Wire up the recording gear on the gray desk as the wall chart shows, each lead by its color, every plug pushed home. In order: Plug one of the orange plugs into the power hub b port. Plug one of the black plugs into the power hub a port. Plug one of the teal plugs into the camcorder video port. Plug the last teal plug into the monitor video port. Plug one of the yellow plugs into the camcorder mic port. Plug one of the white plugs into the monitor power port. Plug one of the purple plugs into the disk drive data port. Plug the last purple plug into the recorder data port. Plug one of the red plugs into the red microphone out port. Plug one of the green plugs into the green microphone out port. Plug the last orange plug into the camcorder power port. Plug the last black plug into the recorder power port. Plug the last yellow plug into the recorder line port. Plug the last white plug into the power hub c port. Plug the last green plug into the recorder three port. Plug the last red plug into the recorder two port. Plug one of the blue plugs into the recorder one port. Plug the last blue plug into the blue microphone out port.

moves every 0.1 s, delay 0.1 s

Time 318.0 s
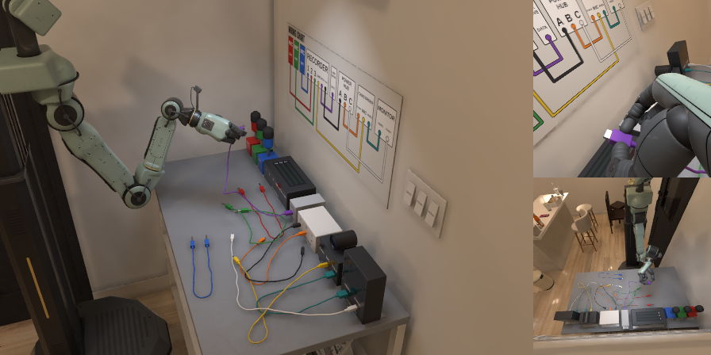C531 R476701656569554548558499418004t523539628i524571631m508554576r486551568e376748629

R518505465499512501500
R519506464499513501500
R519506465499513501500
R517510470498512502500
R514516477498510503500
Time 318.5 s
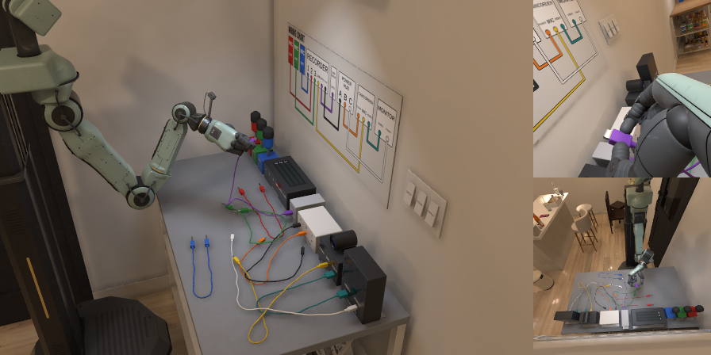C531 R486704636577556530537499407004t523539628i524571631m508554576r486551568e381746626

R510525488497506506500
R506534499496502510500
R504538504496501511500
R503540506495500511500
R502541506495500512500
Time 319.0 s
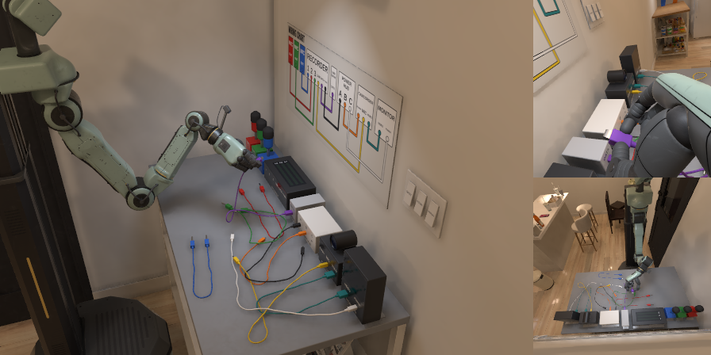C531 R491722632570569521530498405004t523539628i524571631m508554576r486551568e382747625

R502540507496500512500
R503539509496500511500
R505539511496500511500
R507538516496500512500
R509536520496500513500
